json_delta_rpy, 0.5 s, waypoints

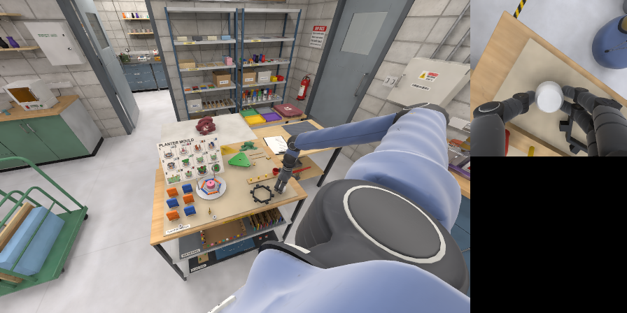R 410 -743 906, 0 0 -100, -13 99 0, 43, tips 0 -34 176, 15 33 178, -15 30 178. Base. Camera 117 -69 1755, 57 -50 -65, -66 -75 0

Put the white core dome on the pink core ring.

{"arm": {"position": {"x": -0.2, "y": 0.7, "z": 14.8}, "rotation": {"roll": 0.0, "pitch": 0.1, "yaw": 0.0}, "grip": 0.18, "thumb": {"thumb_x": 0.0, "thumb_y": 13.0, "thumb_z": -3.3}, "index": {"index_x": 0.0, "index_y": -10.9, "index_z": -2.6}, "middle": {"middle_x": 0.0, "middle_y": -9.2, "middle_z": -2.5}}, "base": {"forward": 0.0, "left": -0.2, "turn_left": 0.0}}
